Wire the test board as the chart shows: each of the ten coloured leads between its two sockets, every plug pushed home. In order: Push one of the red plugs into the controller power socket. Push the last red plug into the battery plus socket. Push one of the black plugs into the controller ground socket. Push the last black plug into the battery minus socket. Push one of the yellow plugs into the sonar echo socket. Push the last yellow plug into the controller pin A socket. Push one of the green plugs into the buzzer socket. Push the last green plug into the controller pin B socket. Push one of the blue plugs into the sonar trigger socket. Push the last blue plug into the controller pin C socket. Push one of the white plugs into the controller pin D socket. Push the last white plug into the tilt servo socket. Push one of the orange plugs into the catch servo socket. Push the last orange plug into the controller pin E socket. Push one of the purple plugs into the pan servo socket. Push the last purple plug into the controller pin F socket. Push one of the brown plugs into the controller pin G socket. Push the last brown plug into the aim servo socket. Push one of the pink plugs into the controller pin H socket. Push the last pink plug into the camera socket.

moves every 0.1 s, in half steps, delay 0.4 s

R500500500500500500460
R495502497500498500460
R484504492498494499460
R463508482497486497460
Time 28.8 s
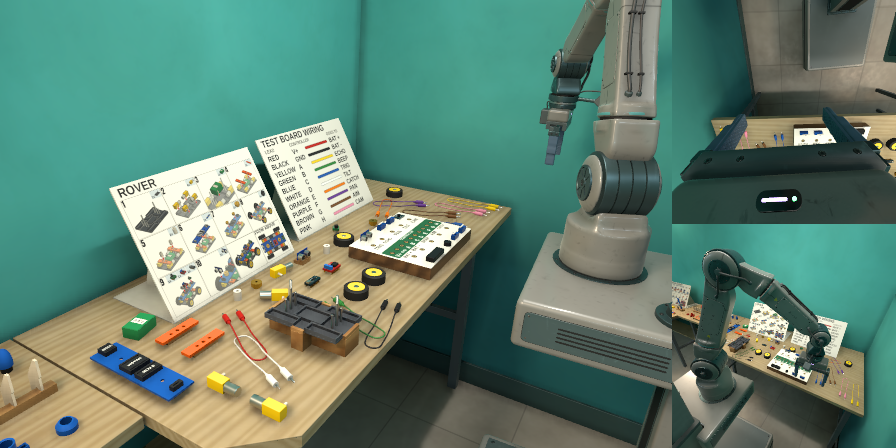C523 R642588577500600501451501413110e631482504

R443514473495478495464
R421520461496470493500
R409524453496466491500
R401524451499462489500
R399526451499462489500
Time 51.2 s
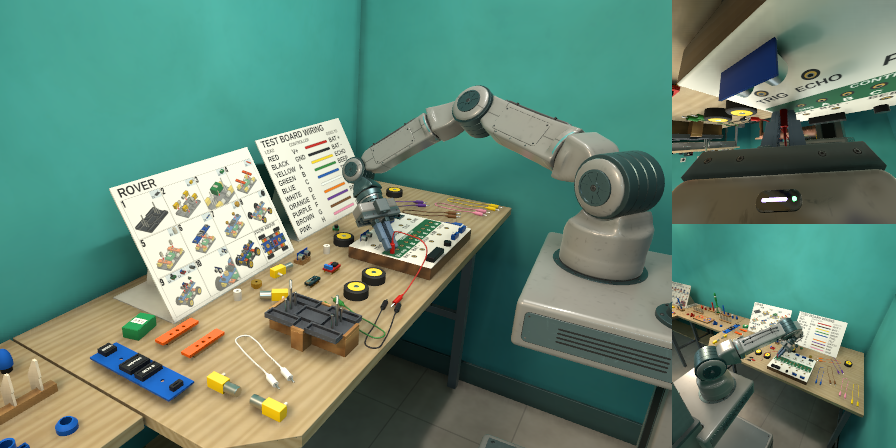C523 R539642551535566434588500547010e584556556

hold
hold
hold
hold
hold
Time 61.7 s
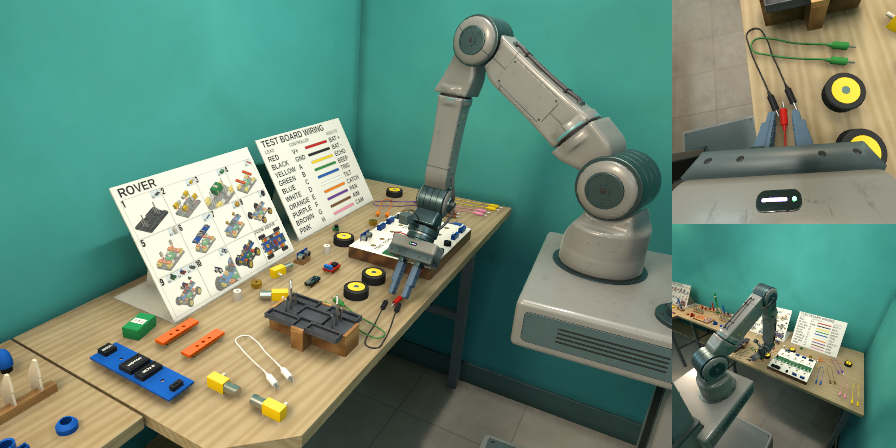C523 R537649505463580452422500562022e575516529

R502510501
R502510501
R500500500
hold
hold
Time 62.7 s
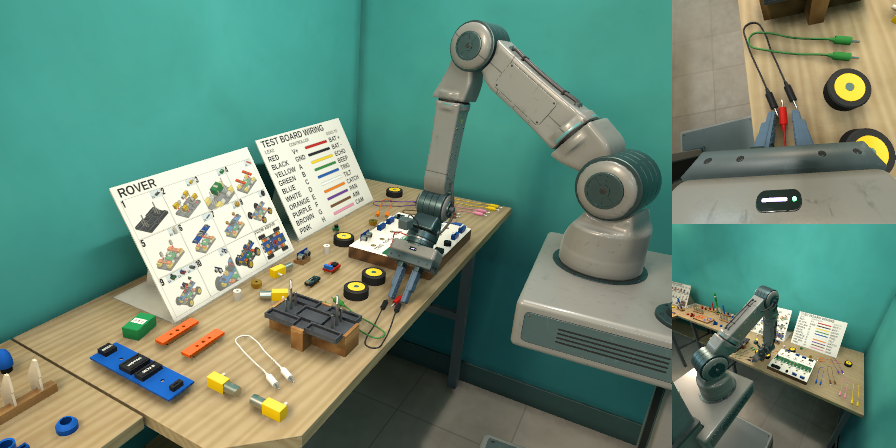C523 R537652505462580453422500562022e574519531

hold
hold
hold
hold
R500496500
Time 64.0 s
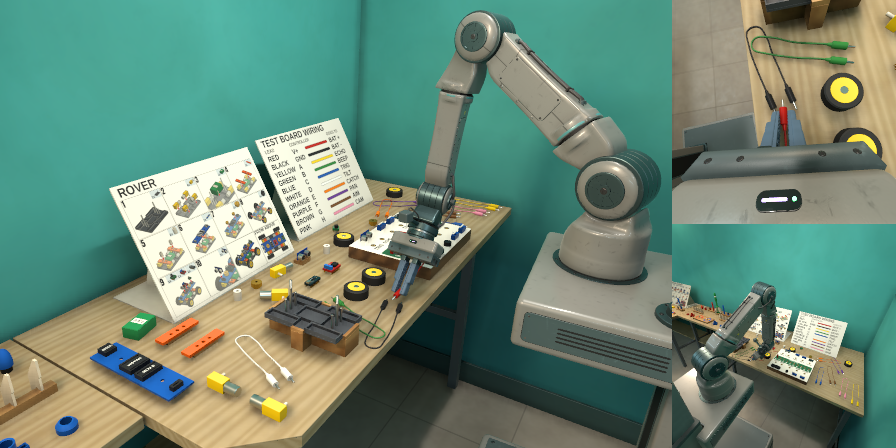C523 R537647506465582455421500561010e575513526

R506436522533490478500
R506436522533490478500
R508436525532488480500
R509442527534488480500
R512452534534490480500
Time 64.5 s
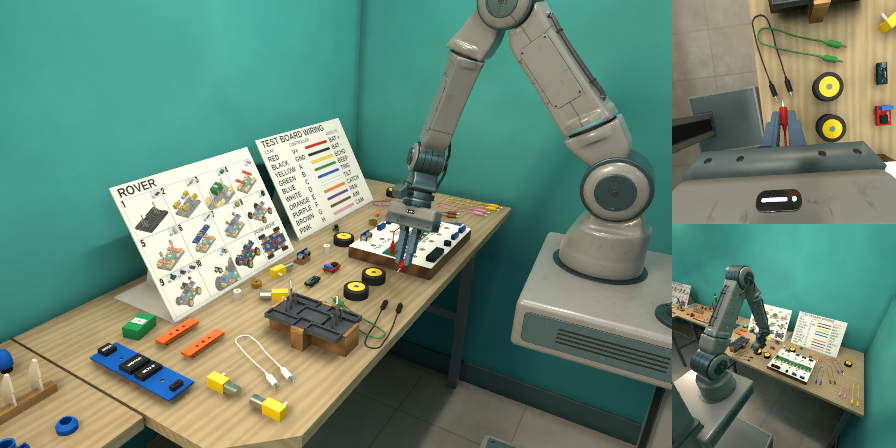C523 R539630510482595473417500555010e578496500

R516466541534490480500
R519480553534490480500
R522490559536490483500
R522496564536490483500
R524502564535488484500
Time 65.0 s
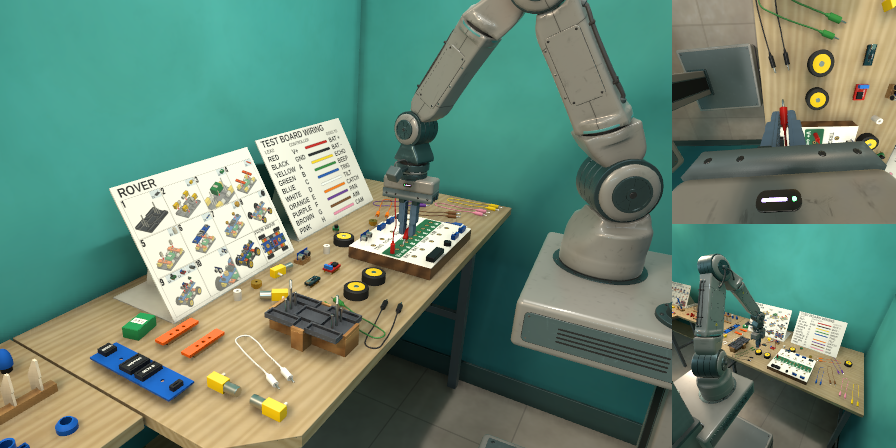C523 R542614517501600503412500547010e582488476

R524510564535488484500
R523516562537490485500
R520526557537490485500
R518536550535490486500
R516546541530490489500
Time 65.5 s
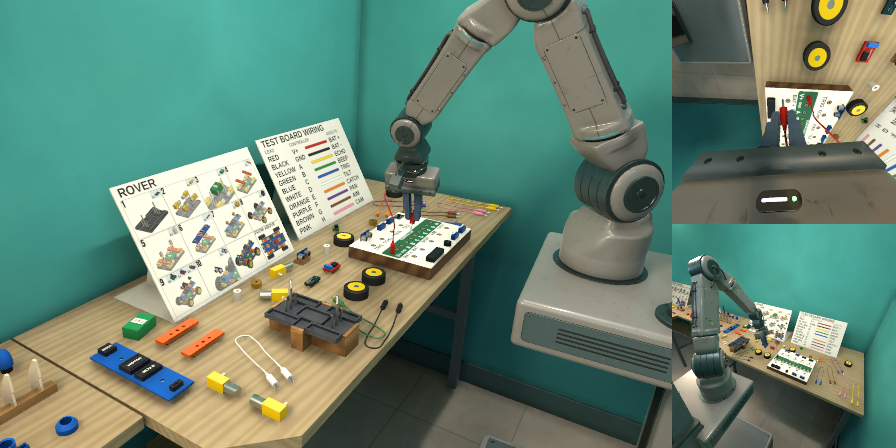C523 R547612531513594530408500539010e577492468

R512552532522494494500
R509558519516496496500
R507558512
R503552503
R502538501
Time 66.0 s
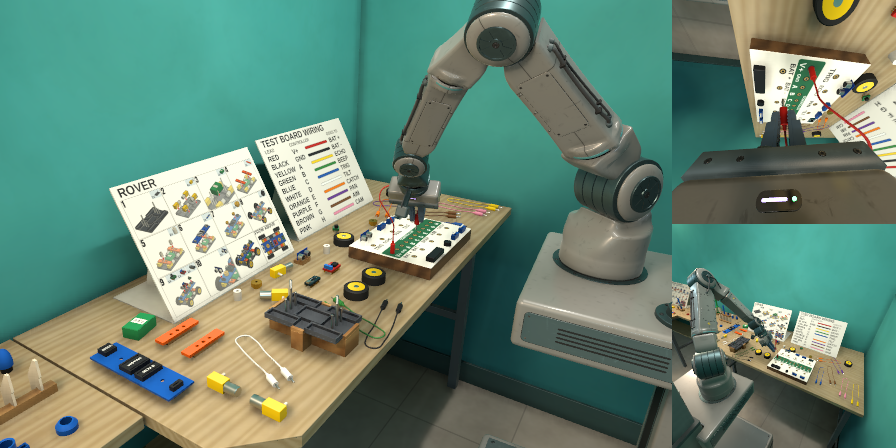C523 R551620544519580557405500532010e559508454

R500524500
R500512500
hold
hold
hold
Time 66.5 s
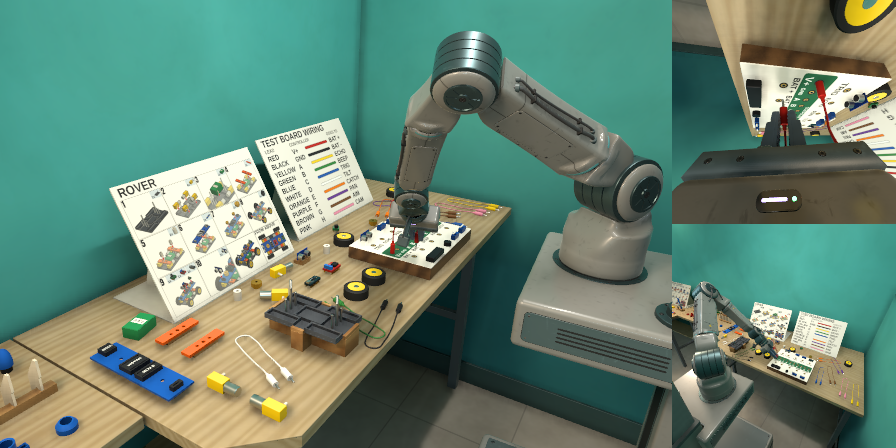C523 R553633547520575563405500530010e548524451

R498500499502500499500
R496502499507500498500
R493504496509498498500
R495506497509498498500
R499508498509500498500
R499510498509500498500
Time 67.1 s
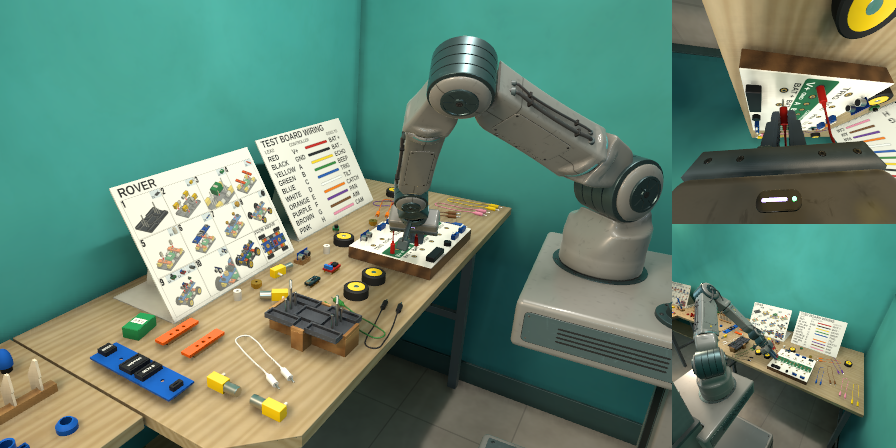C523 R553634547520575563405500530010e547526451

R499510498507500498500
R500510500
R502512501
R502512501
R500512500
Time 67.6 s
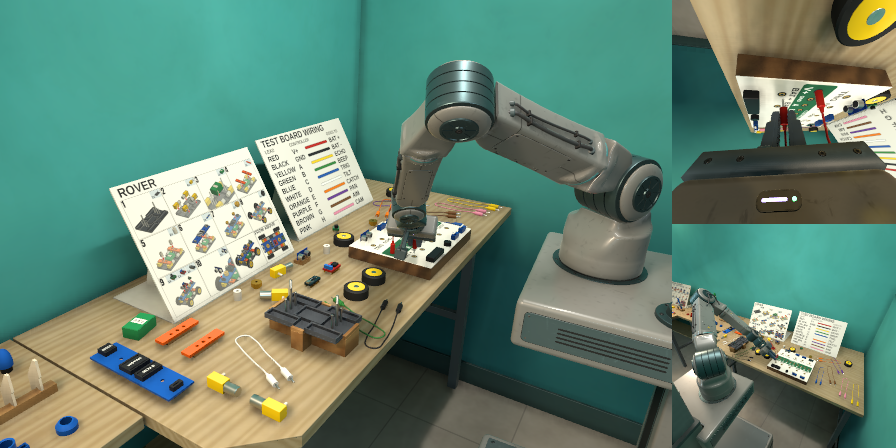C523 R551636546521569569404500529010e545534443

R498510499
R498510499500500500500
hold
R498506499
hold
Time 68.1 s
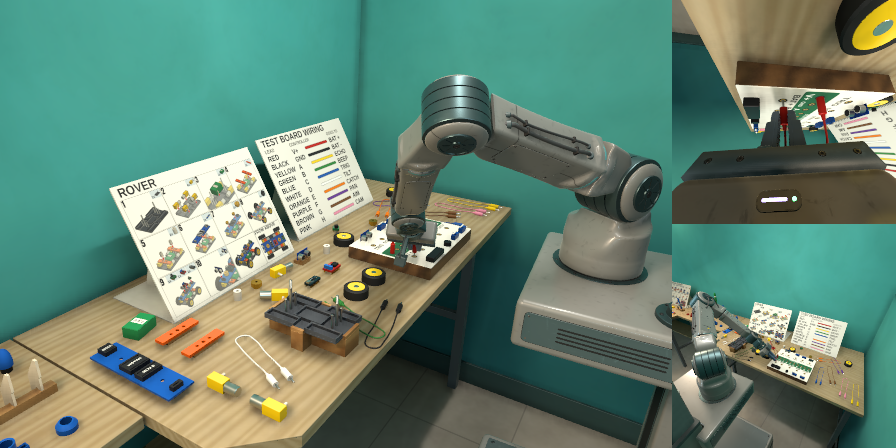C523 R552639546522568570404500530010e544538442

hold
R498504499
R498508499
R498512499
R498514499
R498516499
R498518499
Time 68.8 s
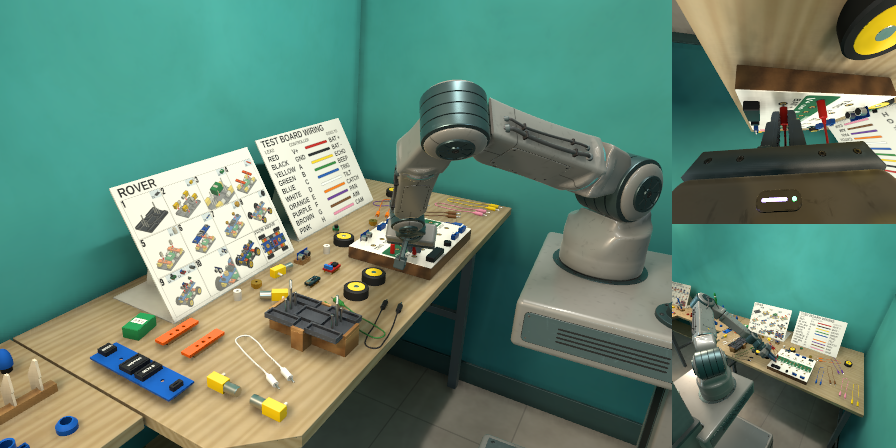C523 R552640546522568570405500530010e544540441

R498514499
hold
R498510499
R500508500
R498506499
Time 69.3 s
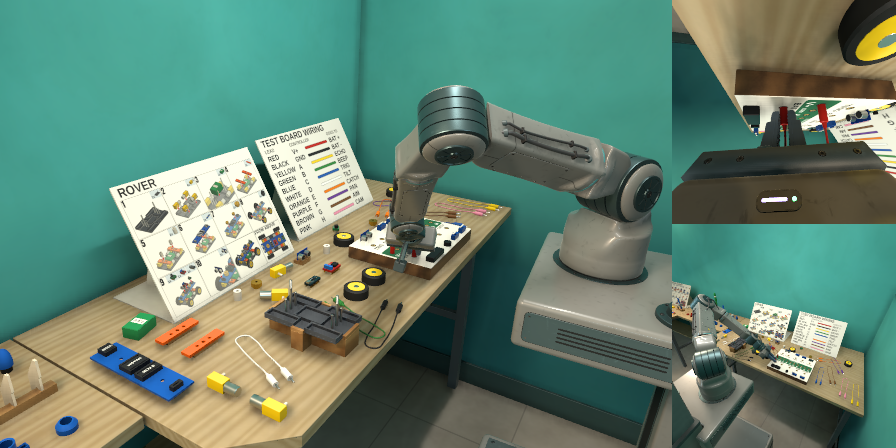C523 R552642546522567571405500530010e543542441

hold
hold
R498504499498500499510
R498502499498500499508
R497496495
R497486487
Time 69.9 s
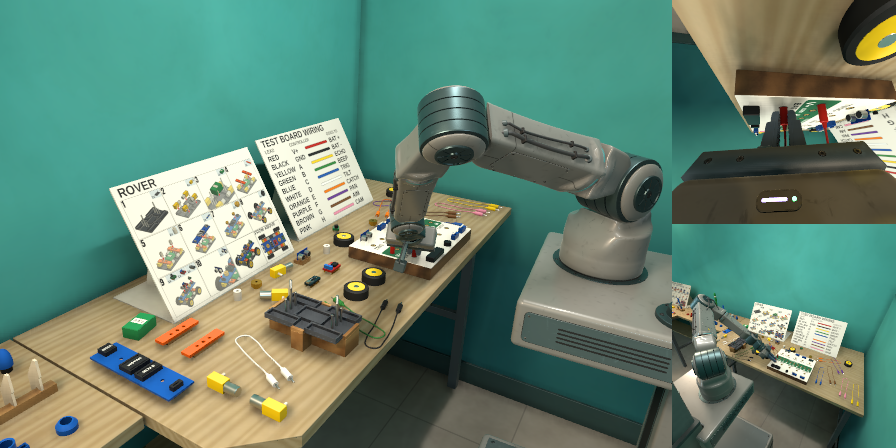C523 R552642546522567571405500530010e543542441

R494474476
R490460466
R485446461
R485438457498500501503
R480438449495498503500
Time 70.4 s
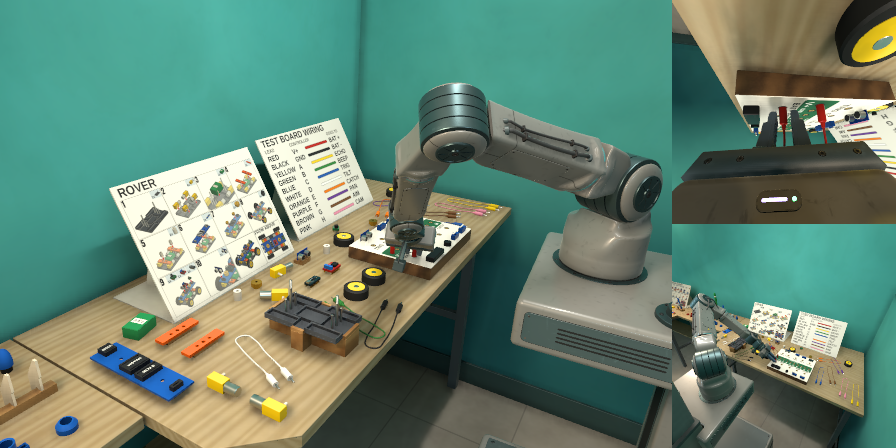C523 R551641545522568570405500530018e544540440

R473440439493498502500
R464448426489496503500
R458456415485496502500
R456460410484496504500e564434494
R452460407484496504500
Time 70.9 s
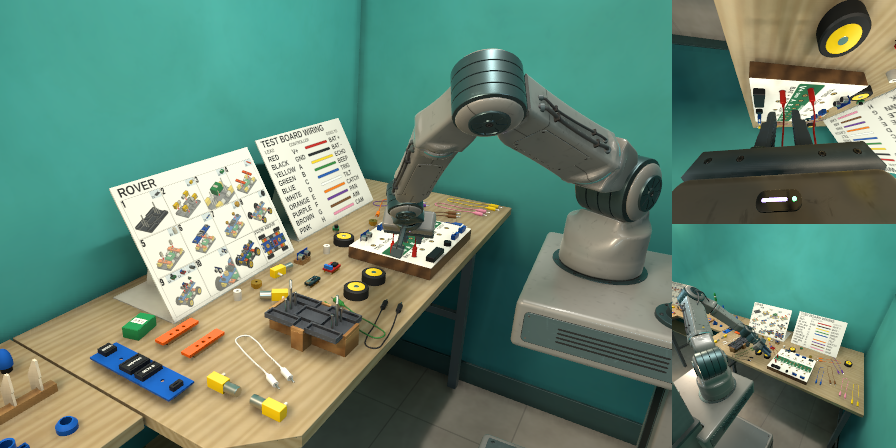C523 R547628534521569569404500529021e554526433

R453460405484494504500
R453460405482494504500
R454460407482496504500
R455462412484496504500
R462470426487496503500
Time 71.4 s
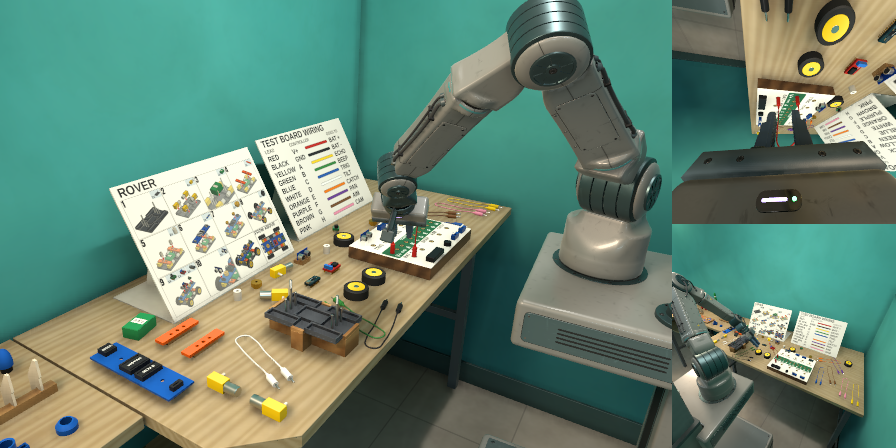C523 R537615513516578561403500525021e570510429

R470476440489496501500
R481486464492498500500
R491494481496500501500
R496500493
hold
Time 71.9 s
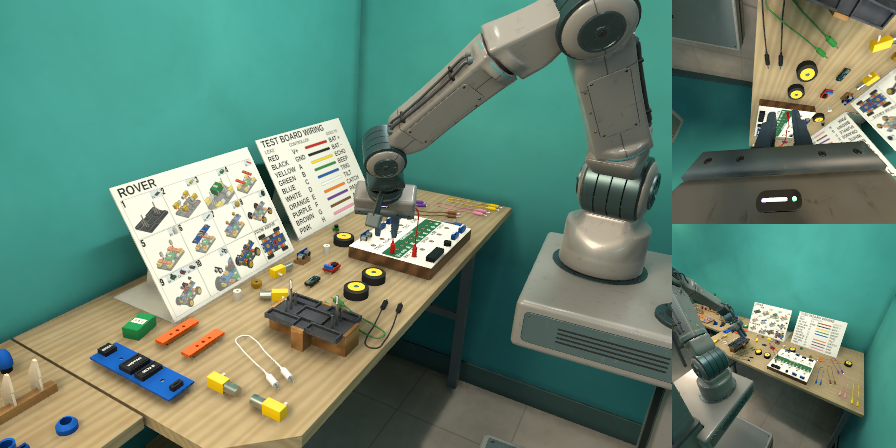C523 R526606490511586550402500521021e581501430

R500500500
hold
hold
hold
B497500496
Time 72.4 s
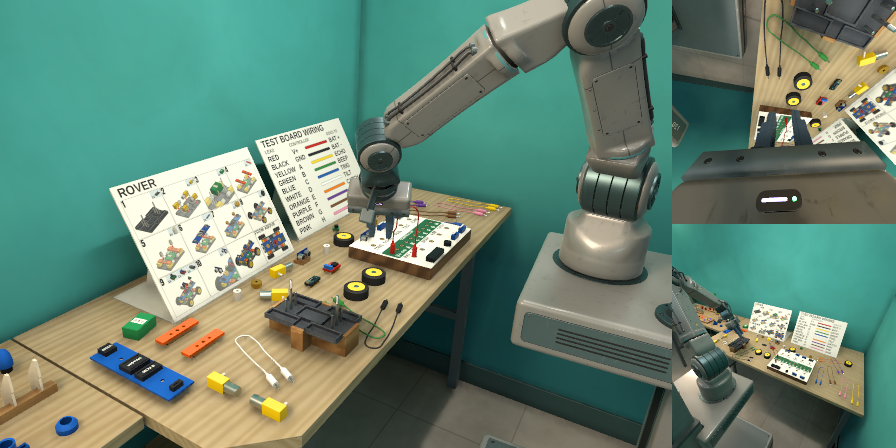C523 R523604484510588547402500520021e583499430

B489500485
B477501469
R504498501 B464502451
B454503439
R501500502 B447503431
B443504426
R500500500 B443504425
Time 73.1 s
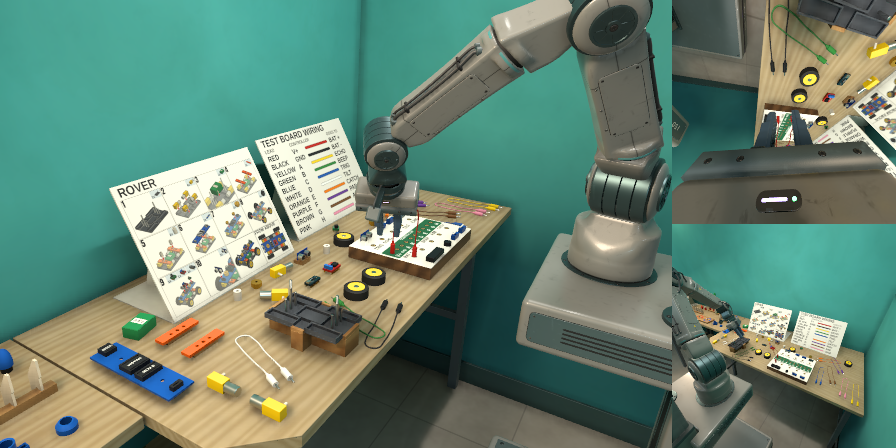C523 R529604488513588547403500526021e585499430

B446504428
B452503438
B460502449
B471501463
B484501480
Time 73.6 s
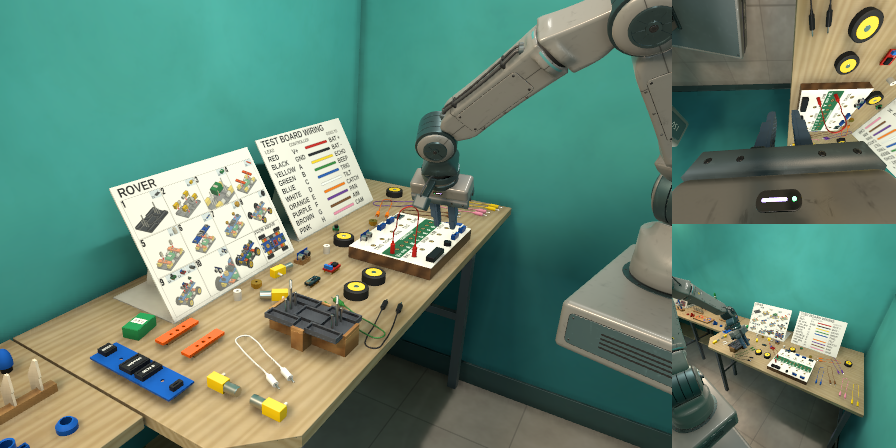C523 R564604500525588541414500551021e602499429

R498500499 B498500490
R496502499 B514500488
B529500474
R498502506 B542499458
B553498444
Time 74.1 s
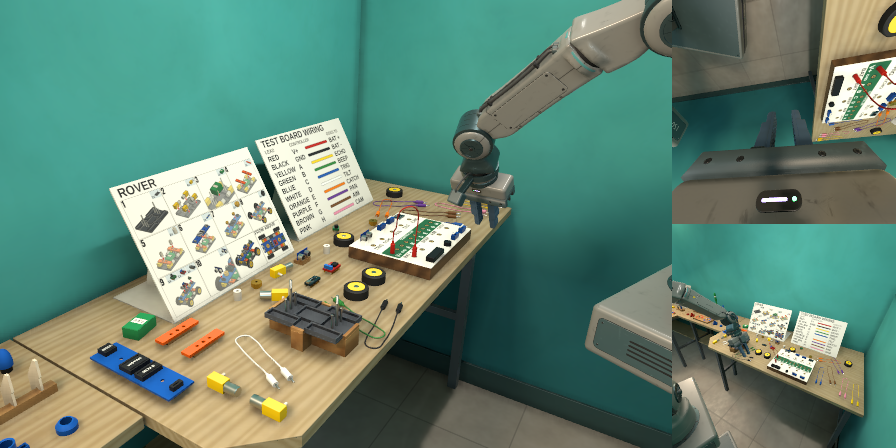C523 R580604501529588538421500561021e609499427

R503500505 B561497437
B565496436
B564496437
B559496442
B550497451
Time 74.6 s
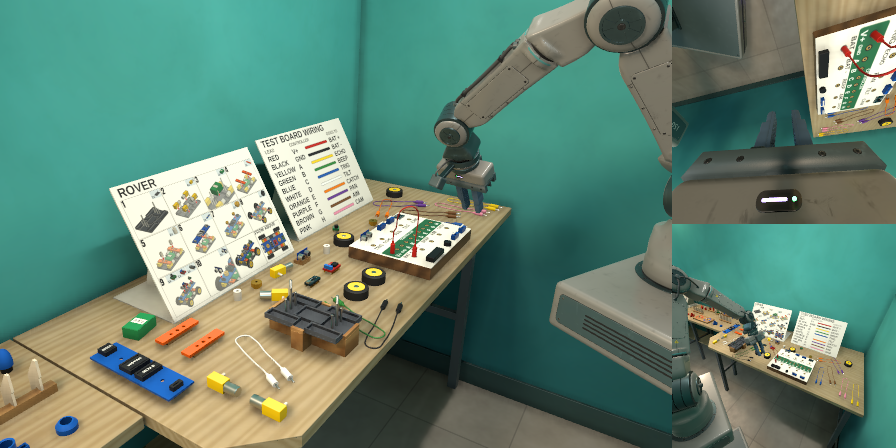C523 R578604528534587535428500570021e601499446

B539498463
B525499478
R499498496 B511499491
hold
R499498496
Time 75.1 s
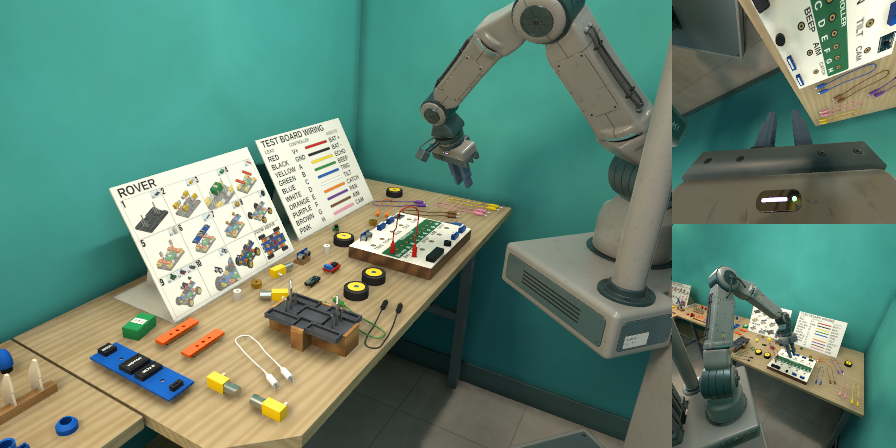C523 R585604572540588527444500583021e590499489

hold
hold
hold
hold
B501500503
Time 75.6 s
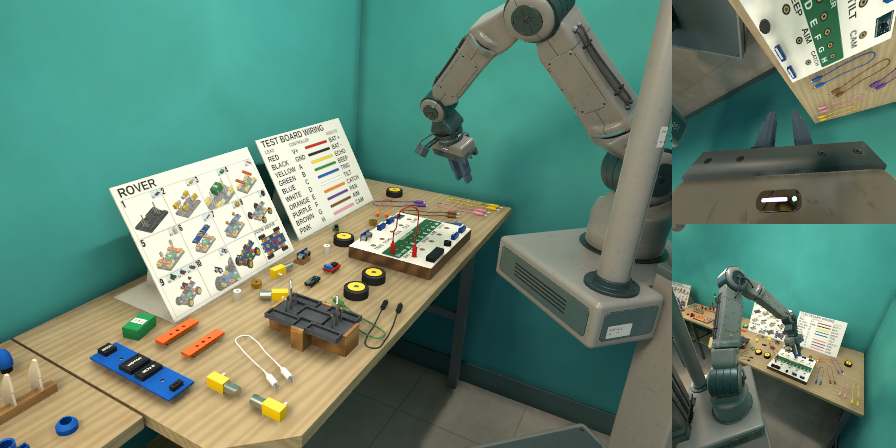C523 R586604577541588526446500584021e589499497

B503500512
B507500525
R498500499 B511500539
B515501551
R498500499 B517501561
B519501570
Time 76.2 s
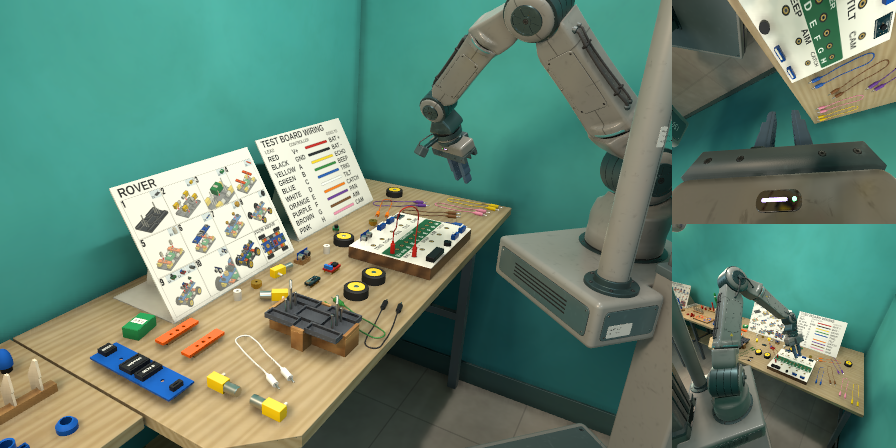C523 R585604577541588526445500584021e589499497

B521502576
R501500498 B524502583
B525502586
B524502586
B524502585
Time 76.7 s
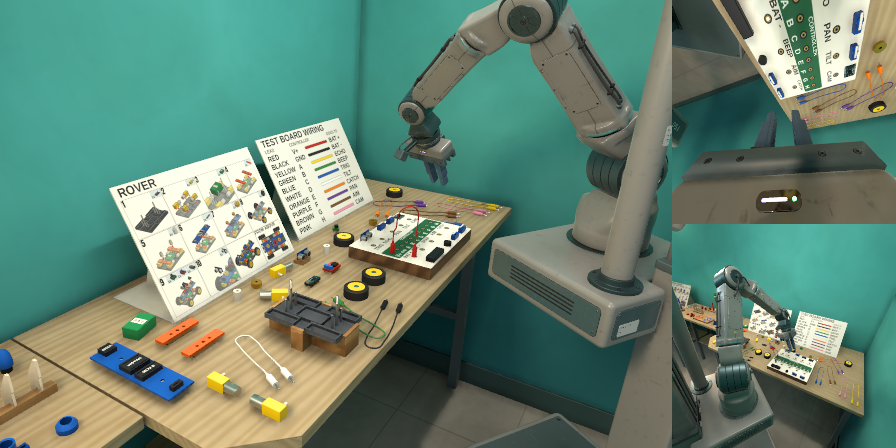C523 R564604569534588534430500571021e583499490

B523502582
B522502576
B519502569
B517502559
R499500502 B514501548
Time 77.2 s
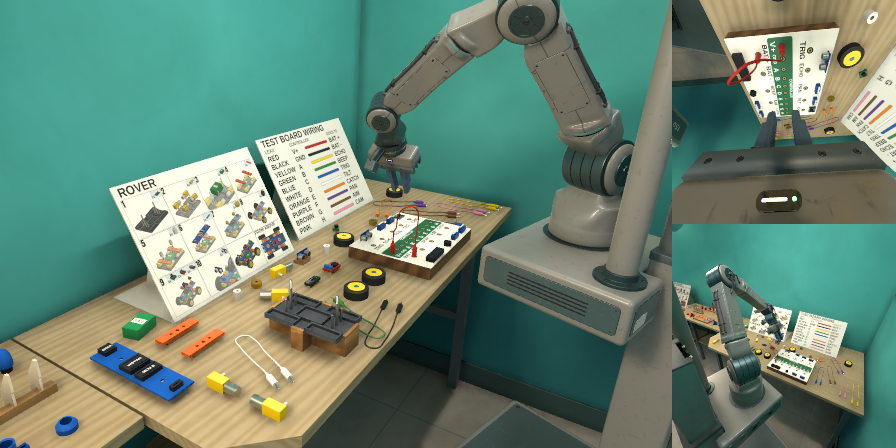C523 R540604552524588542414500550021e579499482

B511501536
B507501523
B504501511
R501500502
hold
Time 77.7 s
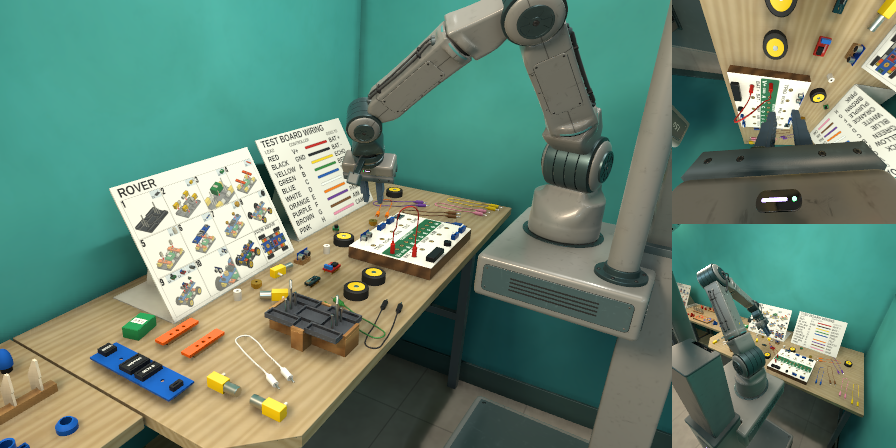C523 R522604533514587546404500529021e577500474

hold
hold
R498494493 B500500500
R494486484500498500500
R484474465498496501500
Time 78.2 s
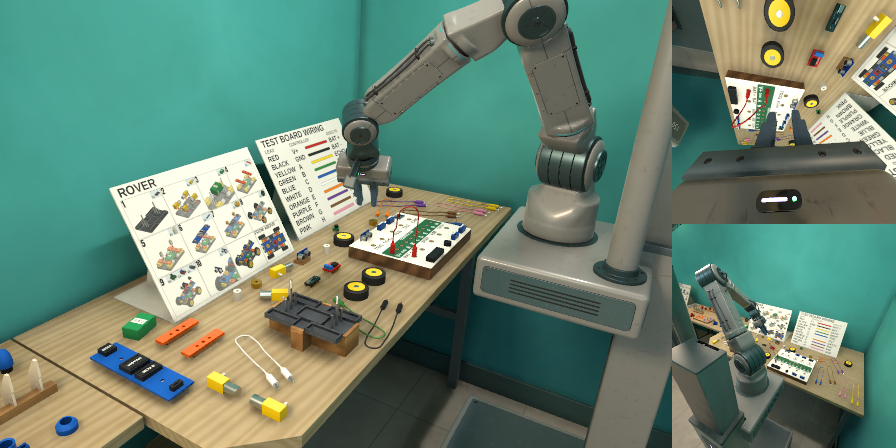C523 R520604529512588547403500525021e576500473

R479466447498496501500
R470464426496494501500
R465472412496492501500
R460484401496492501500
R459494396496492501500
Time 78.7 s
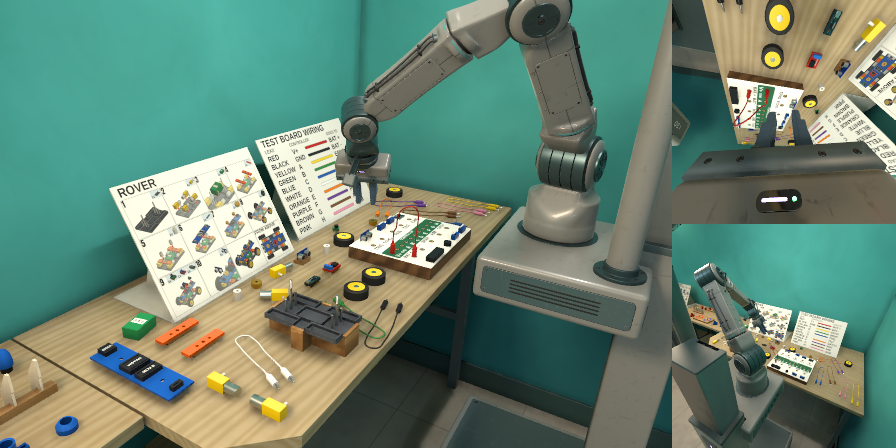C523 R518601526511588547403500524021e578499472

R456500393496492501500
R456500393496492501500
R456502393496492501500
R458502394494492500500
R458502394494490500500
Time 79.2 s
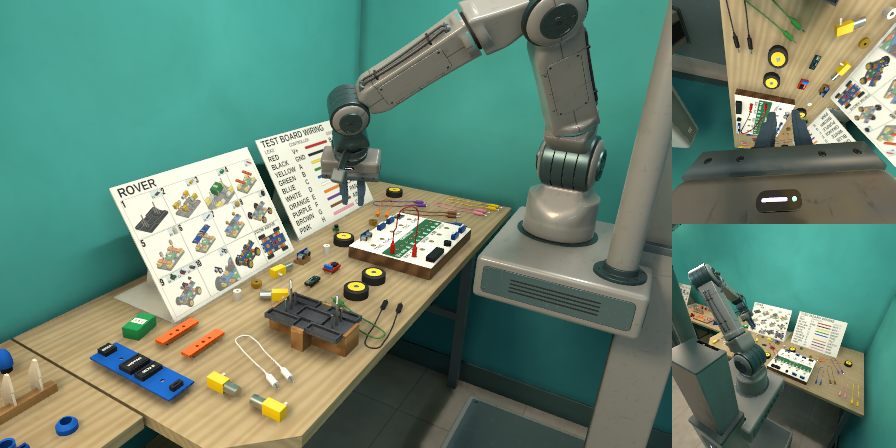C523 R509595503508590544402500517021e581500467

R459506398494490500500
R462522407496492501500
R469542423496492501500
R476568442496492501500
R482588458494492500500
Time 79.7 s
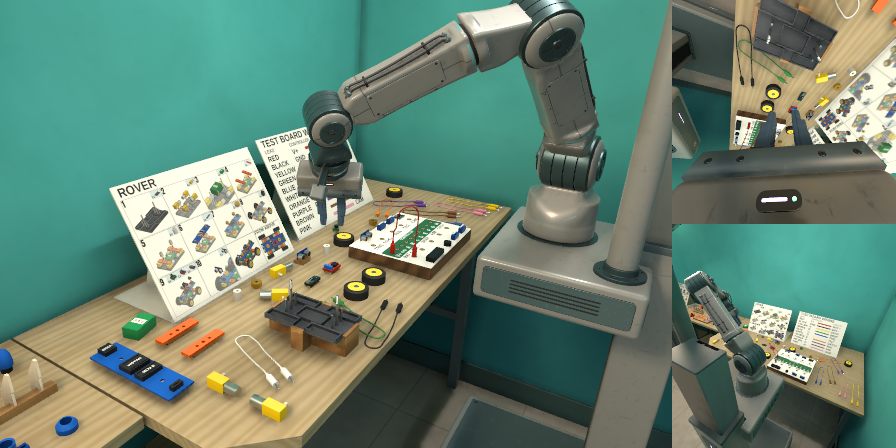C523 R499595476504591541401500510021e577508460

R487604470494492500500
R488610474494490500500
R490610477496490501500e477560477
R491608479496492501500e477564477
R494602482496494501500
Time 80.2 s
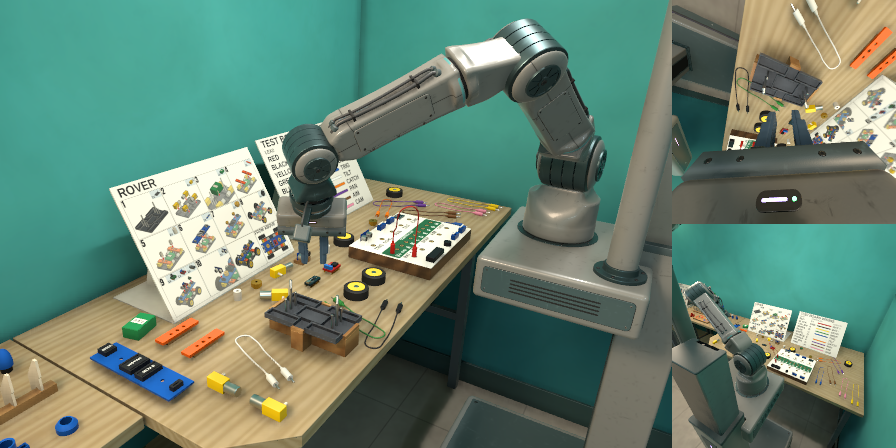C523 R491608457501593537400500503021e570520453

R495592488496496501500
R497572495
R498554499
R499532502
R499518502
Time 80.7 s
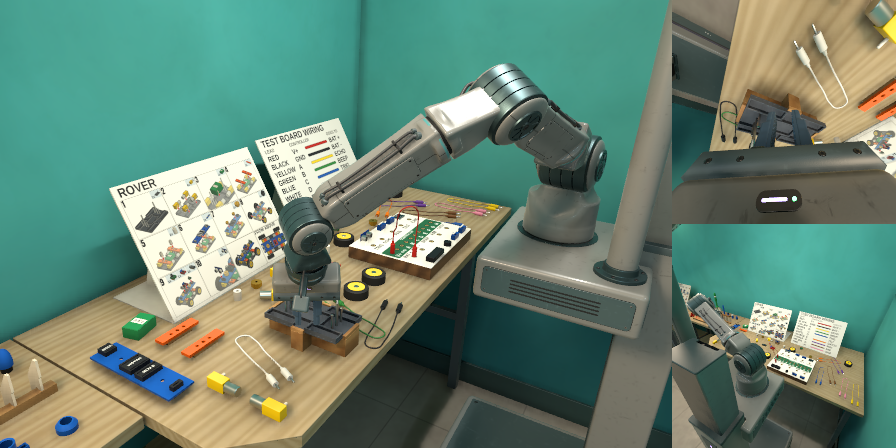C523 R489636451499594534400500496021e563536448

hold
hold
R500498500500498500500
hold
hold
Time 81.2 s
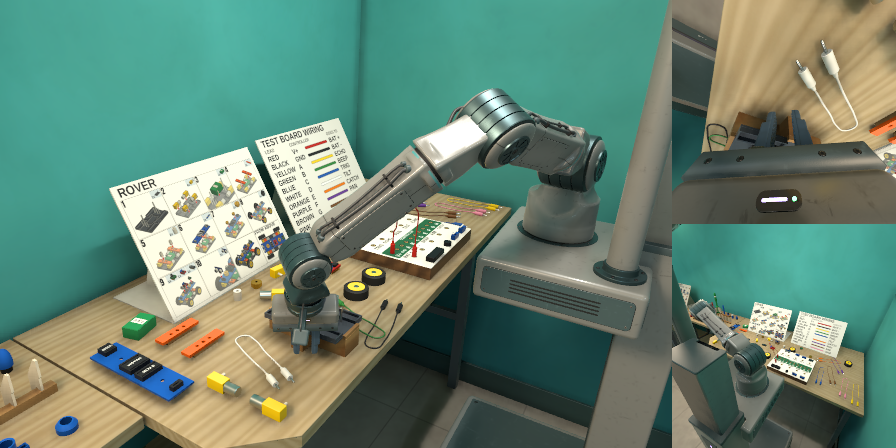C523 R488648451498594533400500495021e560543447

R502486501
R502470501
R501444502498498499500
R503426505498494499500
R506416508496484499500
